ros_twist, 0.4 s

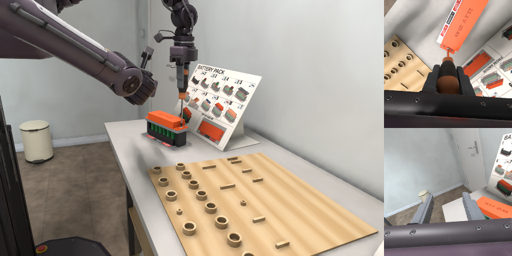R 361 -81 252, 0 100 -9, 97 -2 -26, 52. L 523 -50 237, 1 0 -100, 59 81 1, 29. Base. Camera 326 -893 389, 26 91 -34, 97 -26 5

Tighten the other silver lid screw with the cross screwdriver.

right_twist: {linear: {x: 0.000, y: 0.000, z: 0.000}, angular: {x: 0.00, y: 0.00, z: 0.00}}
right_gripper: {position: 0.052}
left_twist: {linear: {x: -0.003, y: 0.000, z: -0.009}, angular: {x: -0.01, y: -0.01, z: 0.68}}
left_gripper: {position: 0.000}
cmd_vel: {linear: {x: 0.000, y: 0.000}, angular: {z: 0.000}}
